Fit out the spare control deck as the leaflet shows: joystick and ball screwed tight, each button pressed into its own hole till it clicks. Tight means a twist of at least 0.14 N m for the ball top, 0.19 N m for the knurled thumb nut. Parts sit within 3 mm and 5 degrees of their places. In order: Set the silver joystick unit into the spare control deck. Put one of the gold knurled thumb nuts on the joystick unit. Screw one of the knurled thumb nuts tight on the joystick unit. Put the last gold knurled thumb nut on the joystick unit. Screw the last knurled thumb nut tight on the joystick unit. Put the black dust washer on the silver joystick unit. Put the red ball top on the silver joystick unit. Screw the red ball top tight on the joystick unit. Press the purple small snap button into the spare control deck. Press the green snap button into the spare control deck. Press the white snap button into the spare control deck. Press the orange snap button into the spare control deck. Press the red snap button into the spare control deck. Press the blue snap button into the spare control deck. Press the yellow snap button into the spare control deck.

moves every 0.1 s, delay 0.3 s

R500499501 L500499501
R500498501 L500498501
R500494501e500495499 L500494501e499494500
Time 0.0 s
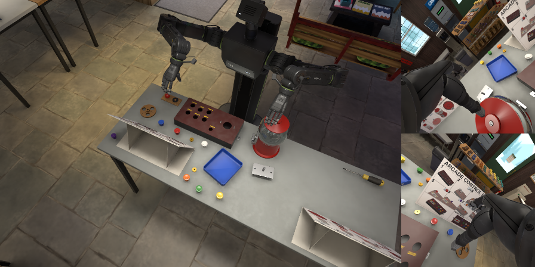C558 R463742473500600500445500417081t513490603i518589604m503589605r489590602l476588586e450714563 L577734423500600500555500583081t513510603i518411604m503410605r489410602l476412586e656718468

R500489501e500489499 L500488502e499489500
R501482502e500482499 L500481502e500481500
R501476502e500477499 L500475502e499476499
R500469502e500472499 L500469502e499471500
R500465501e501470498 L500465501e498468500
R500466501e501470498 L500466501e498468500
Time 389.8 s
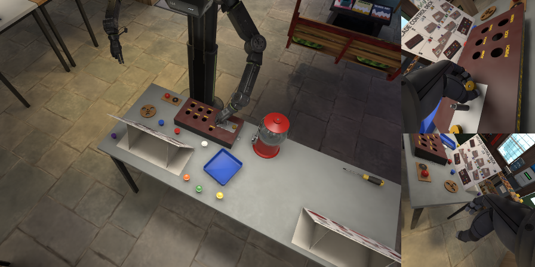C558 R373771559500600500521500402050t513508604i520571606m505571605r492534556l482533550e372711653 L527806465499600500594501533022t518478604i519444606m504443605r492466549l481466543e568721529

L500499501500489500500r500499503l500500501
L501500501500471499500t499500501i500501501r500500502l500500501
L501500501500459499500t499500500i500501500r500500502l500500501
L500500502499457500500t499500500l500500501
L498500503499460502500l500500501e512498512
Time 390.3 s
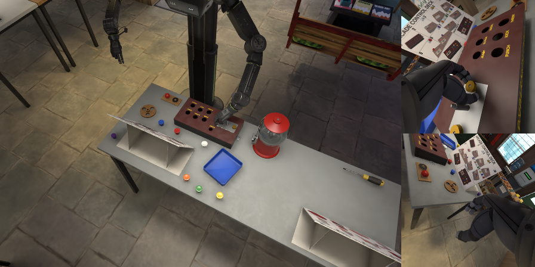C558 R373771559500600500521500402050t513508604i520571606m505571605r492534556l482533550e372711653 L527806464499600500594501535032t514483604i520437605m505439605r492466553l482467547e569721529

L496499502498461503500l500500501e503521529
L497499500499455503500i498503499l500500501e490545548
L501499498498447501500m500499500l500500501
L507499498498440499500
L510499499498442498500t500497500i500503500m500504500l501500501
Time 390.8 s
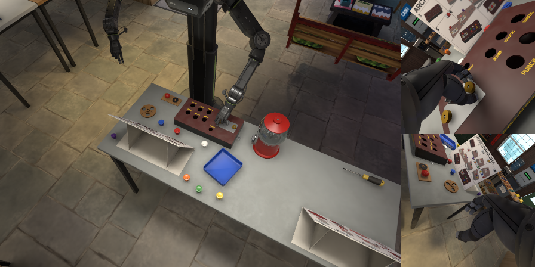C558 R373771559500600500521500402050t513508604i520571606m505571605r492534556l482533550e372711653 L526806465500600500564500576032t512483604i521437605m505439605r492466555l482467548e574719532

L509499501498459498500t500495500i500503501
L506500501499478498500i500503501m500505500
L505501501500494499500t500496500i500504500m500505500
L503501500500505499500t500496500i500506500m500505500
L502500500500517500500t500501500i500506500m500505500
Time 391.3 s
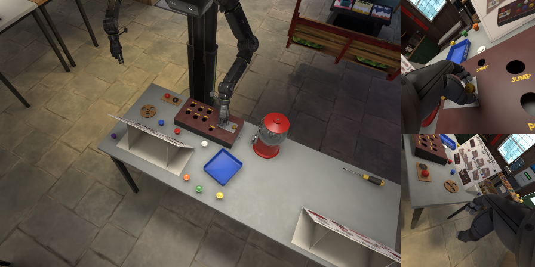C558 R373771559500600500521500402050t513508604i520571606m505571605r492534556l482533550e372711653 L525805465499600498503502600027t512481604i520441605m505441605r492466555l482467549e562738551

L501500501500527500500i500505500m500501500
L500500501500534500500t501491498i499504498m500504498
L500501501501537500500t502479493i498510496m499510495r500500498l500499499
L500501501501539501500t503469488i498515494m499515493l500500498
L501500501501539501500t504469487m499515493r500500497
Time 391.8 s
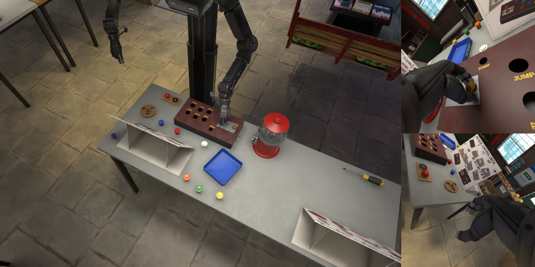C558 R373771559500600500521500402050t513508604i520571606m505571605r492534556l482533550e372711653 L526805465500600498510502599021t513480605i520446606m505446606r492466555l482467549e564737550

L503499501500539501500l501500498
L505499500500537500500t505469486r500500498l501499498e504468464
L505499499500537499500t506469486r500500498e496487479
L503499498499537500500r500500498l500500498e489504490
L501499499499539501500t502471487i496515494r500500498l500500498
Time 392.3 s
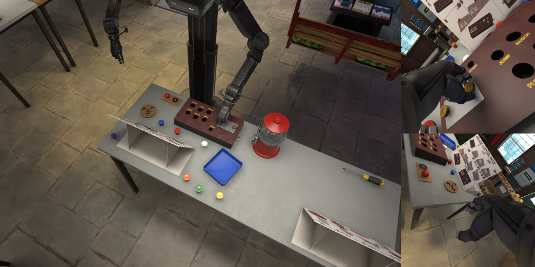C558 R374771559500600500521500402050t513508604i520571606m505571605r492534556l482533550e372711653 L525806465499600499558501582016t511477604i520450604m503447605r492466552l482467547e574722536

L500499499499536502500
L500499500500526502500r500499498l500499498
hold
Lt499472488
hold
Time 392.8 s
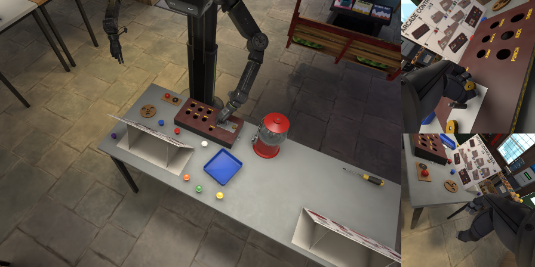C558 R373771559500600500521500402050t513508604i520571606m505571605r492534556l482533550e372711653 L526806465500600499589500545015t516475604i520447605m503448604r492466550l482466544e571720530

Lt498471488r499499499l500499500
hold
Lt498481493i498511496m501509496
Lt500495498i500503499m500502499r501501500l500501500
Lt501501500i500499500m500499500r501501501
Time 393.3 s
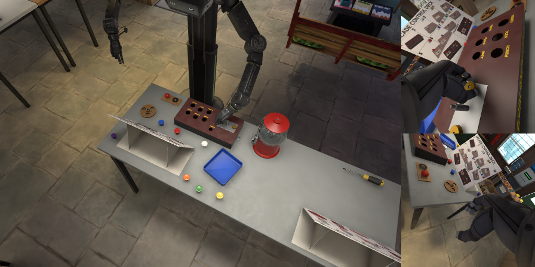C558 R373771559500600500521500402050t513508604i520571606m505571605r492534556l482533550e372711653 L526806465499600499594502533015t515475604i520447605m503448604r492465548l482465543e569721529

Lt500501500i500499500m500499500
Lt500501500i500498500m500498500
Lt500502500i500498500m500498500
Lt499506500i500494500m500494500r500500501l500500501
Lt498506500m501494500r499500503l501502502
Lt497503500l501501504
Lm502497500l500501503
L500499501500495500500r500500502l500500502
